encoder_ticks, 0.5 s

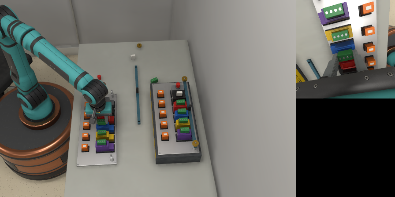R joints 47 1 103 0 76 -130, 473 -440 101, 0 0 -100, -99 12 0, 37. Camera 549 -1245 1338, 10 58 -81, 98 -17 0
2581,2062,3215,2049,2916,566,37

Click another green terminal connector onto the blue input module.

2581,2064,3229,2049,2899,566,27
